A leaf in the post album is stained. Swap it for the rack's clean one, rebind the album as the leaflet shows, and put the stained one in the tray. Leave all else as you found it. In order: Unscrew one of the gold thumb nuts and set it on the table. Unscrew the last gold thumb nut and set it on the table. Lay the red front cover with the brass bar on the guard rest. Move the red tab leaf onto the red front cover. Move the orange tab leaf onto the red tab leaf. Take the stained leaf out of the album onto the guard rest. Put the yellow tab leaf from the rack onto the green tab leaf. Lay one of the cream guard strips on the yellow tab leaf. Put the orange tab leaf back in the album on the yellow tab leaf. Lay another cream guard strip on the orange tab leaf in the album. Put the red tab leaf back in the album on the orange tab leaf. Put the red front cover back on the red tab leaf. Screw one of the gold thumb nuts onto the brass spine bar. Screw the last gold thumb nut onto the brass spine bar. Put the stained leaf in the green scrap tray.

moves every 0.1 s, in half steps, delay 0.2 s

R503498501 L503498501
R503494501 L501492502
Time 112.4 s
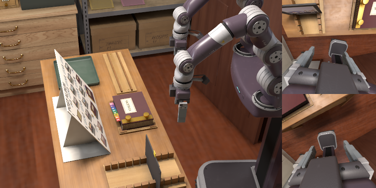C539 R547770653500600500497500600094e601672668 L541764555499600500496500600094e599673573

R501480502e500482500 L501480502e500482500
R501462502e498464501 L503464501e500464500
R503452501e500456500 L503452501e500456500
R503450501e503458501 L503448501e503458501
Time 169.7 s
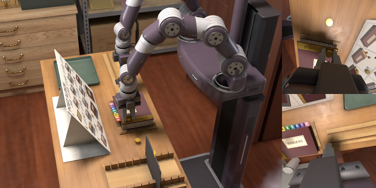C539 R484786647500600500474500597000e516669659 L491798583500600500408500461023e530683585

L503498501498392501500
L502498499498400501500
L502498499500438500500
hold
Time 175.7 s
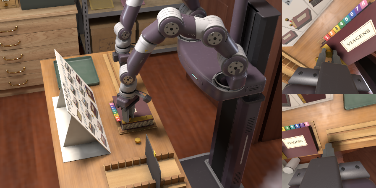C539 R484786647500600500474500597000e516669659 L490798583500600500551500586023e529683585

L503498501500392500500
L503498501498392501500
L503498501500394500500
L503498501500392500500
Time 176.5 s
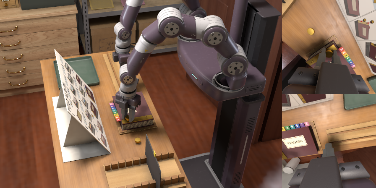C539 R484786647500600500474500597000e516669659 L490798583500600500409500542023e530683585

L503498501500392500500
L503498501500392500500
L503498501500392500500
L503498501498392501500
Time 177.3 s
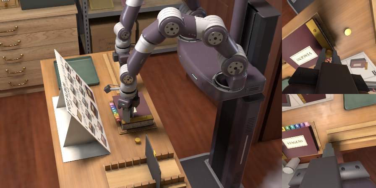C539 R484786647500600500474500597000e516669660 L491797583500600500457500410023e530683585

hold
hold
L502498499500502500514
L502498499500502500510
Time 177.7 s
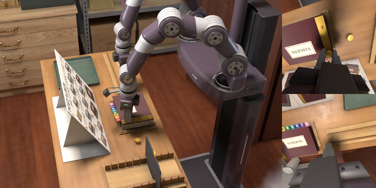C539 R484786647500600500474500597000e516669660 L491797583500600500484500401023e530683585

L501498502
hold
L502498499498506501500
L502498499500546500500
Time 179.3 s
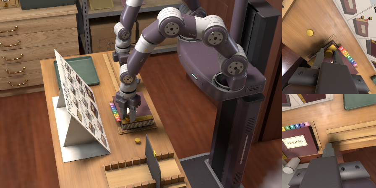C539 R484786647500600500474500597000e516669660 L490797583500600499425500566033e530683586

L502498499500608500500
L502498499500608500500
L503498501500608500500
L503500501500606500500
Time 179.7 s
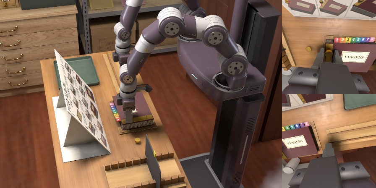C539 R484786647500600500474500597000e516669660 L490797583500600500487500599033e530683585

L503500501500606500500
L502498499502608499500
L502498499502608499500
L500498500500608500500
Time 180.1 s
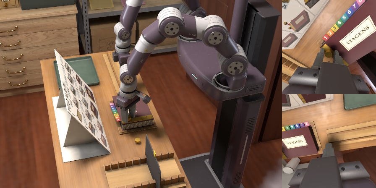C539 R484786647500600500474500597000e516669660 L491798583500600500565501576033e530683586

L501498502500608500500
L503498501500606500500
L502498499501608502500
L502498499501608502500
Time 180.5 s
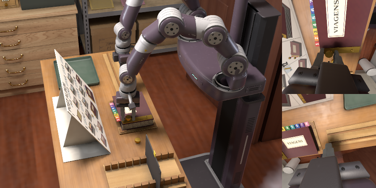C539 R484786647500600500474500597000e516669660 L490797583500600500600500503033e530683585

L503498501500606500500
L503498501500608500500
L502498499502600499500
L502500499500560500500
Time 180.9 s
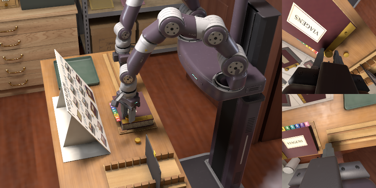C539 R484786647500600500474500597000e516669660 L490797583500600500561500421033e530683586

L503500501500520500500
L503498501
L500498500500500500492
hold
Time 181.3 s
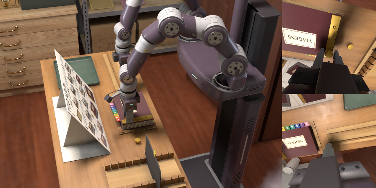C539 R484786647500600500474500597000e516669660 L491798583500600500528500404033e530683586

L503498501501498502492
L503498501501498502492
L503498501500500500500
hold
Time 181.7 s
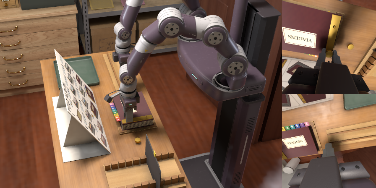C539 R484786647500600500474500597000e516669659 L490798583500600500528500404023e530683585

L503498501500492500492
L503498501500454500500
L503498501500414500500
L503498501500396500500
L503498501498394501500
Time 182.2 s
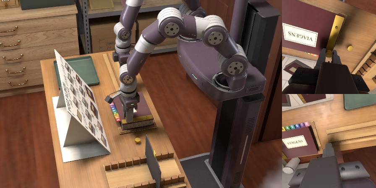C539 R484786647500600500474500597000e516669659 L490798583500600500543500410023e530683585

L503498501498394501500
L503498501500392500500
L503498501500392500500
L503498501500392500500
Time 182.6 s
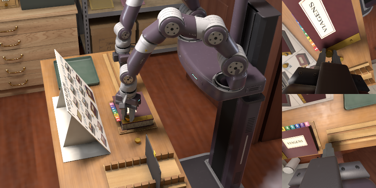C539 R484786647500600500474500597000e516669659 L490798583499600500595500469023e530683585

L501498502500392500500
L501498502500392500500
L501498502500392500500
L501498502500392500500
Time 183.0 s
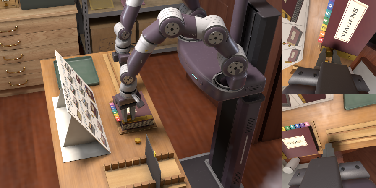C539 R484786647500600500474500597000e516669660 L491797583500600500587500550023e530683585

L500498500498394501500
L500498500498394501500
L500498500498392501500
L500498500500392500500
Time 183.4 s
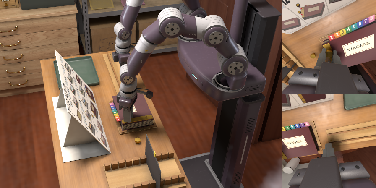C539 R484786647500600500474500597000e516669659 L491797583500600500522500598023e530683585

L500498500498392501500
L502498499498392501500
L502498499500392500500
L502498499500394500500
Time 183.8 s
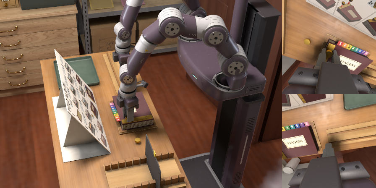C539 R484786647500600500474500597000e516669659 L491797583500600500442500582023e530683585

L502498499498394501500
L502498499498392501500
L502498499498392501500
L502498499498392501500
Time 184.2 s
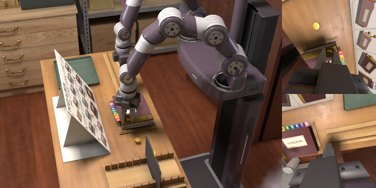C539 R484786647500600500474500597000e516669660 L490797583500600500401500512023e530683585

L502498499498392501500
L502498499498392501500
L503498501498394501500
L503498501498400501500
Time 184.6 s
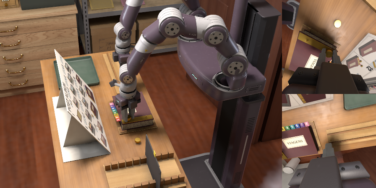C539 R484786647500600500474500597000e516669660 L490797583500600500425500434023e530683585

L504498500500438500500
L504498500500480500500
hold
L503498501
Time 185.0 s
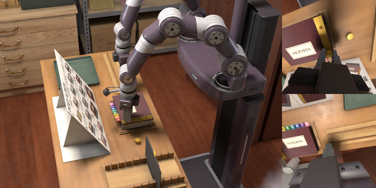C539 R484786647500600500474500597000e516669659 L490797583500600500482500402023e530683585

L503498501500500500514
L503498501500500500510
hold
hold
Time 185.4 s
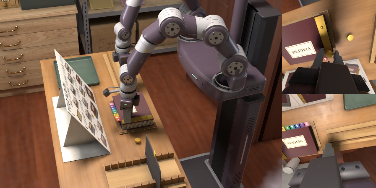C539 R484786647500600500474500597000e516669659 L491797583500600500483500401035e530683585

L502498499500508500500
L502498499500546500500
L502498499500588500500
L503498501500604500500
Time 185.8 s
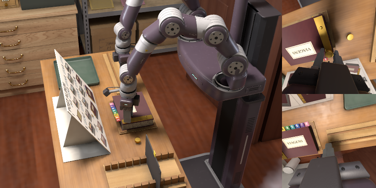C539 R484786647500600500474500597000e516669659 L491797583500600500481500402033e530683585

L503498501500606500500
L502498499500608500500
L502498499502608499500
L501498502502606499500
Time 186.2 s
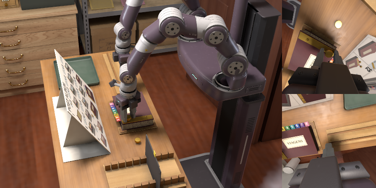C539 R484786647500600500474500597000e516669660 L491797583500600500420500440033e530683586

L501500502500608500500
L502500499500608500500
L502498499502608499500
L503498501502608499500
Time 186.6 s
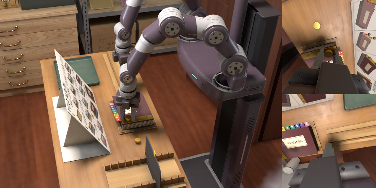C539 R484786647500600500474500597000e516669660 L490797583500600499404500530033e530683586

L503498501500606500500
L503498501500608500500
L502498499502608499500
L502498499502608499500
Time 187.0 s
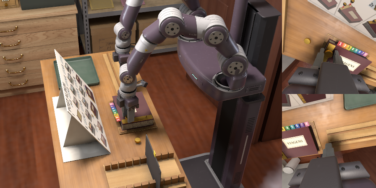C539 R484786647500600500474500597000e516669660 L490797583500600500448500586033e530683586

L502498499500608500500
L503498501500606500500
L503498501500606500500
L503498501500608500500
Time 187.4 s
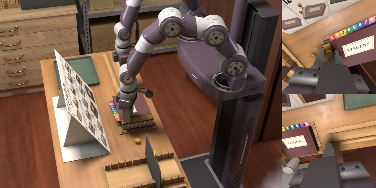C539 R484786647500600500474500597000e516669660 L490797583500600500530500596033e530683585

L503498501500608500500
L502498499502606499500
L502500499502606499500
L502500499501608502500
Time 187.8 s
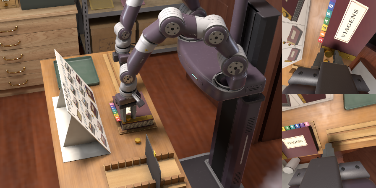C539 R484786647500600500474500597000e516669660 L491797583500600499590500543033e530683586

L503498501501606502500
L503498501500606500500
L501498502500608500500
L500498500500608500500
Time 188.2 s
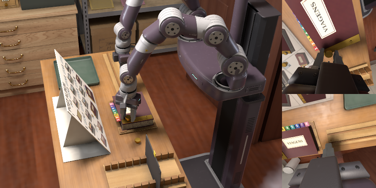C539 R484786647500600500474500597000e516669660 L491797583500600500588500453033e530683585

L502498499500600500500
L502498499500562500500
L503498501500520500500
hold
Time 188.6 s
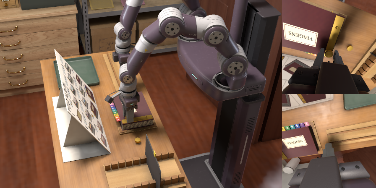C539 R484786647500600500474500597000e516669660 L490797583500600499536499407033e530683586

L503498501501498502492
hold
L502498499500500500492
hold
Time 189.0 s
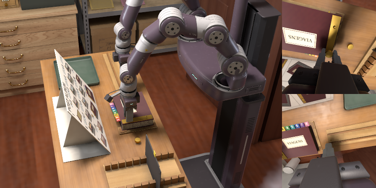C539 R484786647500600500474500597000e516669660 L491797583500600500528500404025e530683586

L502500499500492500500
L502498499500456500500
L502498499500416500492
L502498499500400500500
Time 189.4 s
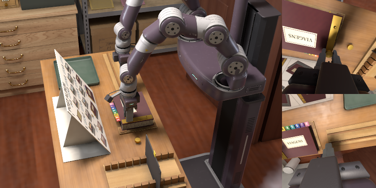C539 R484786647500600500474500597000e516669660 L491797583500600500535500406023e530683585

L502498499500398500500
L502498499498398501500
L502498499497398499500
L502498499500396500500
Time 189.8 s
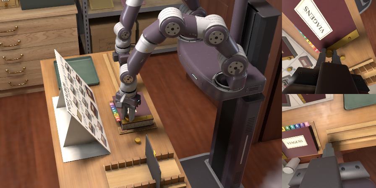C539 R484786647500600500474500597000e516669660 L490797583500600500590500456023e530683585

L502498499500398500500
L502498499500398500500
L502498499500398500500
L502498499500398500500
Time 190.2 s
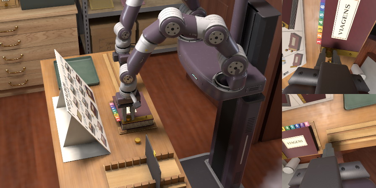C539 R484786647500600500474500597000e516669660 L490797583500600500597500525023e530683585

L503500501500396500500
L503498501497398499500
L503498501499404498500
L503500501500442500500
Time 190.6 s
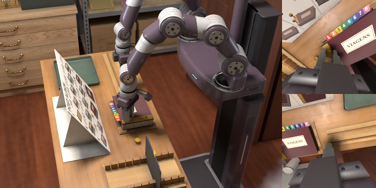C539 R484786647500600500474500597000e516669659 L490797583500600500550500586023e530683585

L502498499501482502500
L502496499
L503494501500500500500
L503494501
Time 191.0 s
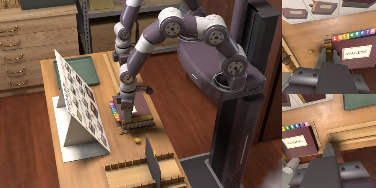C539 R484786647500600500474500597000e516669659 L490797583500600500507500600023e530683585

hold
hold
hold
L502490499500496500500
L501480495500490500500
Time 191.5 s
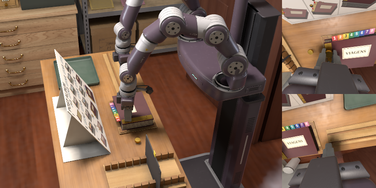C539 R484786647500600500474500597000e516669660 L490796583500600500507500600023e531682585

L502482483500488500500
L500490468500490500500
L498496448500490500500
L497498435500490500500
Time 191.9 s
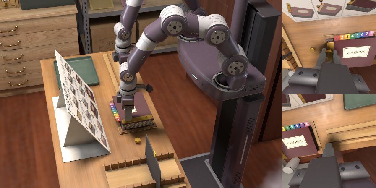C539 R484786647500600500474500597000e516669660 L491794580500600500500500600023e532681584

L498500432498488501500
L501506437498488501500
L501518453498490501500
L500530468498490501500
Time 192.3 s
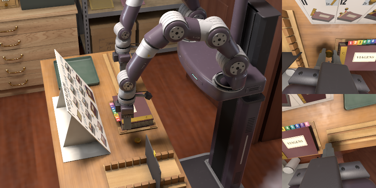C539 R484786647500600500474500597000e516669660 L490794566500600500491500600023e532682576

L501544481498490501500
L502552492500488500500
L502548499500490500500
L503540501498490501500
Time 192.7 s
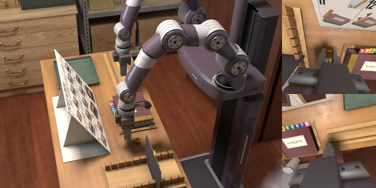C539 R484786647500600500474500597000e516669660 L490802559500600500483500599023e529687571

L503526501498490501500
L501516502501490502500
L501508502501494502500
hold
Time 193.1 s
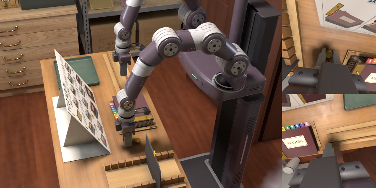C539 R484786647500600500474500597000e516669660 L490810559500600500476500597023e526694570

L503498501
hold
R502500499 L503498501500500500515
R506504490
R508510482 L502496499
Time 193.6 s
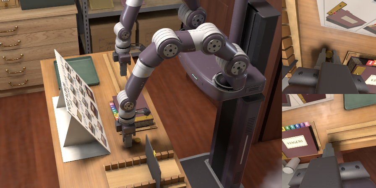C539 R484786647500600500474500597000e516669660 L490811559500600500474500596023e526695570

R510514473 L500486500
R511518466 L501472502
R511520464 L503454501
R511518466 L503444501499500498492
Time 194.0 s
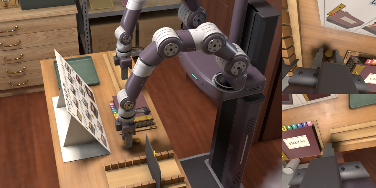C539 R485789642500600500474500597000e516671657 L490809559500600500474500596038e526694570

R511516471 L503446501
R509512479 L502452503500500500500
R506506490 L509468511500500500492
R502500496 L517484522
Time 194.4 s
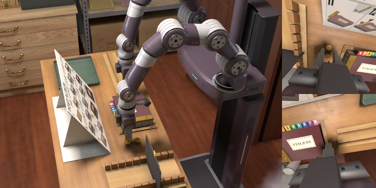C539 R487793635500600501474499597000e515674651 L490798559500600500473500596030e530686571

L526492538500500500492
L536496551
L542498557500500500494
L543498556
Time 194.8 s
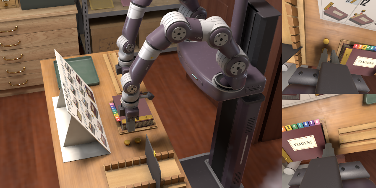C539 R487794634500600500474500597000e515675650 L494795566499600499473500596014e533681575

L535498545502500499497
L521498529
L511500515
hold
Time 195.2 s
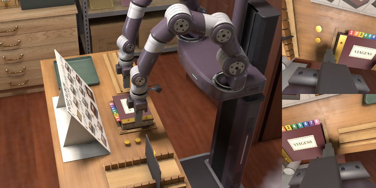C539 R488794634500600500474500597000e515675650 L502794577499600499473500596000e536677581

L503498501
hold
R503500501
R501508502 L501506502
R499516503 L500516500
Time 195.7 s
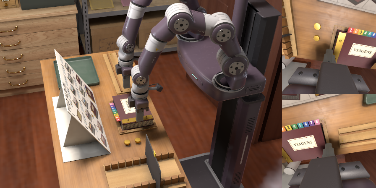C539 R487794634500600500474500597000e515675650 L502795578500600500473500596000e537677582

R498522504498498501500 L500522500
R499526503 L503524501
R502524503 L503522501
R503518501 L503516501
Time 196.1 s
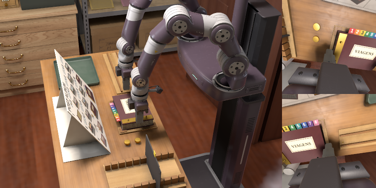C539 R487797634500600500474500596000e513678649 L502797578500600500473500596000e535679582

R502508496 L503508505
R504500491 L500502509
R506498490 L500498507
R505498493 L501498506
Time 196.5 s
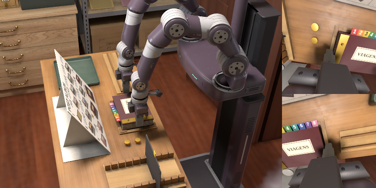C539 R487802634500600499473500596000e511681648 L502802578500600500473500596000e533682582

R505498493 L500498507
R503498494 L500498509
L501496506
R502496496
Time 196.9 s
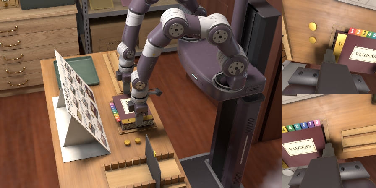C539 R488802632499600499473500596000e512681647 L502802579500600500473500596000e533682583

hold
R502496496 L499494505
R502492496 L499492505
R502488496 L500488507
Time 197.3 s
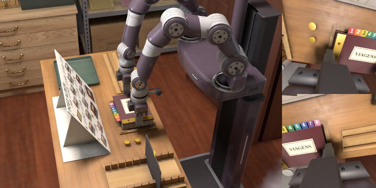C539 R488801632499600500473500596000e512681646 L502802580500600499473501596000e533682583

R502486496 L501486506
R500486496 L499486505
R500486496 L499486505
R501488495 L499486505
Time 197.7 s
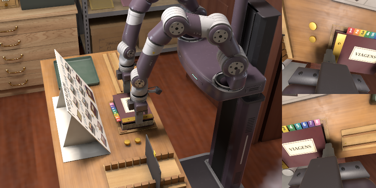C539 R488800632499600500473500596000e513680647 L502800580500600499473501596000e534681584

R501490495 L500490504
R501492495 L500492504
L499494505
hold
